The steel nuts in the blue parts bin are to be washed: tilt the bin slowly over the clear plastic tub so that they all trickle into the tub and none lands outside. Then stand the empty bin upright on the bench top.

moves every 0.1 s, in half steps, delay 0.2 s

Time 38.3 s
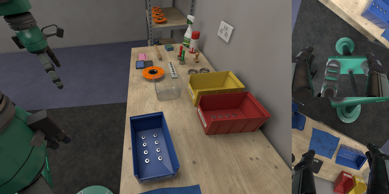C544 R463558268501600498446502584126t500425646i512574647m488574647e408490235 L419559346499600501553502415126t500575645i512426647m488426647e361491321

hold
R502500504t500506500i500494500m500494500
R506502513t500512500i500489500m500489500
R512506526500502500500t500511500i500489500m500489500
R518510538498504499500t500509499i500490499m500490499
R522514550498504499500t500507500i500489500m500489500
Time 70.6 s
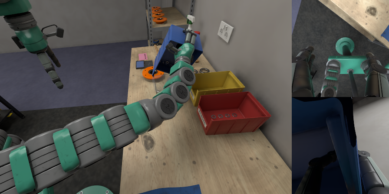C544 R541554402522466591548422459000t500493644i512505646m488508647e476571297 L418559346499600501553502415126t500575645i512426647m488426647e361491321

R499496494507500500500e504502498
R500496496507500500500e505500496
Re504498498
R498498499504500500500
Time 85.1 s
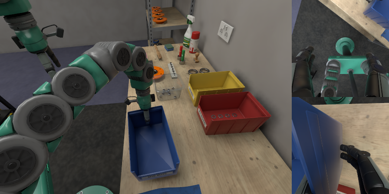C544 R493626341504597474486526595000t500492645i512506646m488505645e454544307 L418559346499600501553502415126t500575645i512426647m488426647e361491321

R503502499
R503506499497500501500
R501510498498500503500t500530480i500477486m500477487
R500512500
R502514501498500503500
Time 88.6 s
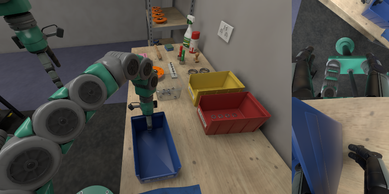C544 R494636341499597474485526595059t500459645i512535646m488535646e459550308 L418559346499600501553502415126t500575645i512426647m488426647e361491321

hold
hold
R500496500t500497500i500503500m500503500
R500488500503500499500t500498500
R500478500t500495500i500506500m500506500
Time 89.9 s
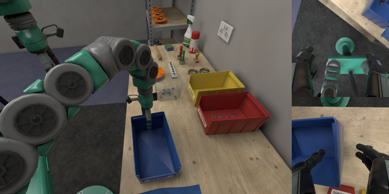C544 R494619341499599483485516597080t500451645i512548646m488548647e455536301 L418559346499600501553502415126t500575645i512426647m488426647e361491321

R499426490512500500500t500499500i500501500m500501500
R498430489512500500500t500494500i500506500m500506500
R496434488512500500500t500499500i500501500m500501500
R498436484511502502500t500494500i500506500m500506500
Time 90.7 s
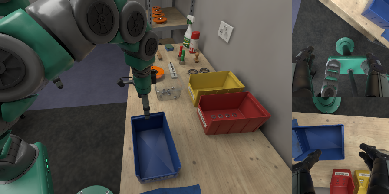C544 R492591337499600499486501599098t500442646i512557647m488557647e449518288 L418559346499600501553502415126t500575645i512426647m488426647e361491321

R492464471509500501500t500499500i500502500m500502500
R493468474509500501500t500494500i500506500m500507500
R492476476507500500500t500498500i500501500m500502500
R492484478504502500500t500493500i500506500m500506500
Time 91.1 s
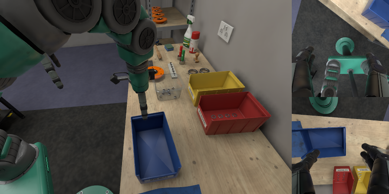C544 R491582330498600508485492599108t500437646i512562647m488562647e444511281 L418559346499600501553502415126t500575645i512426647m488426647e361491321

R493484481504500500500t500498500i500502500m500501500
R497490486503500499500t500494500i500507500m500506500
R499494490t500493500i500507500m500507500
R500500493500500500500i500506500
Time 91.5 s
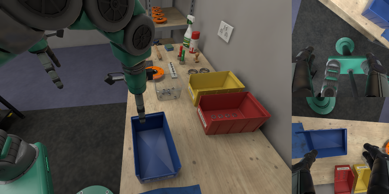C544 R489579327498599512486488598118t500432646i512567647m488567647e441508276 L418559346499600501553502415126t500575645i512426647m488426647e361491321

hold
hold
hold
hold
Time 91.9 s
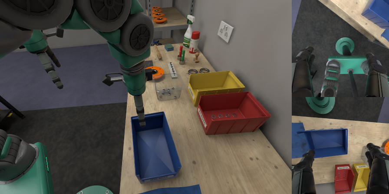C544 R490579326499599512486488598126t500425646i512574647m488574647e440508276 L418559346499600501553502415126t500575645i512426647m488426647e361491321

hold
hold
hold
hold
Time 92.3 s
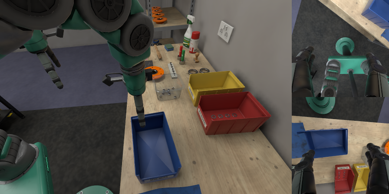C544 R490579326499599512486488598126t500425646i512574647m488574647e441508276 L418559346499600501553502415126t500575645i512426647m488426647e361491321

hold
hold
hold
hold
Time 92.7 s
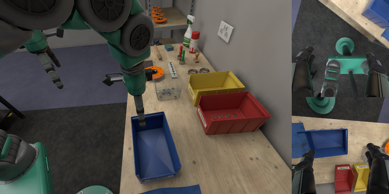C544 R490579326499599512486488598126t500425646i512574647m488574647e441508276 L418559346499600501553502415126t500575645i512426647m488426647e361491321

done
